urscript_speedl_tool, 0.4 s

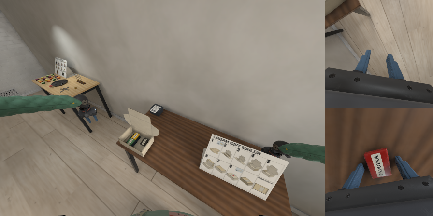R 804 894 368, -1 100 0, -2 0 -100, 77. L -574 675 600, 0 100 0, -94 0 -34, 39. Base. Head 0 41. Camera 908, 0 67 75, 100 0 0

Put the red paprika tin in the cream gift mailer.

speedl(in_tool([-0.002, 0.000, 0.004, 0.00, 0.00, 0.00]), a=5) # right
rq_move(77) # right
speedl(in_tool([0.000, 0.001, 0.000, 0.00, 0.00, 0.00]), a=5) # left
rq_move(164) # left
set_base([0.000, 0.000, 0.000])
set_head([0.00, 0.00])
